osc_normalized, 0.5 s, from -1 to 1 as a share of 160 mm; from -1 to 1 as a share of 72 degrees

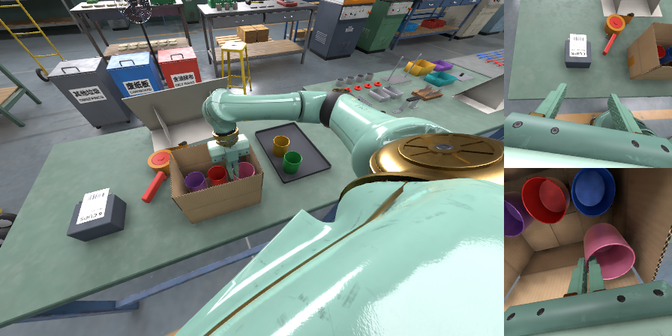R 401 -221 920, -24 10 -96, -39 -92 0, 6. L 433 266 1085, 47 -33 -82, -57 -82 0, 70. Base. Head -42 52. Camera 126 -50 1357, 46 -41 -79, -67 -74 0

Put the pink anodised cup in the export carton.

[0.017, 0.003, -0.474, 0.000, 0.000, 0.000, 1.00, 0.000, 0.000, 0.000, 0.000, 0.000, 0.000, -0.27, 0.000, 0.000, 0.000, 0.000, 0.000]
